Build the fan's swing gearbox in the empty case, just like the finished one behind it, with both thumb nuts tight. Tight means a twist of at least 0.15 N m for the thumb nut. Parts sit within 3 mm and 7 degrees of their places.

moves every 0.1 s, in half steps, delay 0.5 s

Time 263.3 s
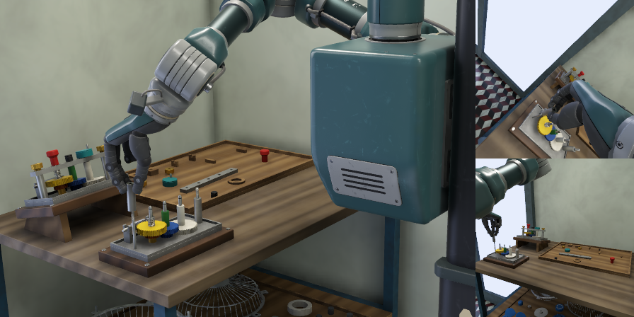C516 R451595554499600508413496548005t515536625i524557625m506556626r490542559l479541553e516521604

R501506499
R501508499
R500510497
R500510497
R500510497
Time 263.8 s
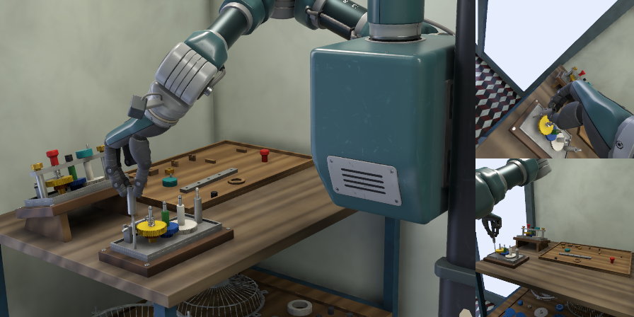C516 R451597554499600508413496548005t515536625i524557625m506556626r490542559l479541553e515521604

R500510497
R500510497
R501512499
R501512499
R503512497
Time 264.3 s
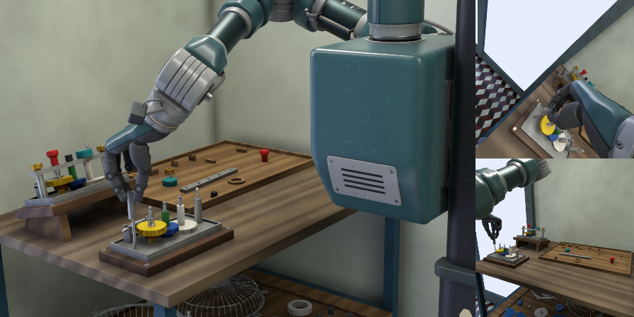C516 R451599554499600508413496548005t515536625i524557625m506556626r490542559l479541553e515523604

R500512497
R500512497
R500512497
R501512496
R500512497
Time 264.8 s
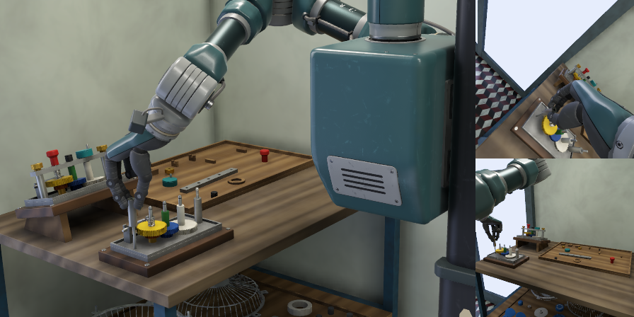C516 R451602554499600508413496548005t515536625i523557625m506556626r490542559l479541553e514524604

R501512499
R501510499
R501510499
R501510499
R501510499
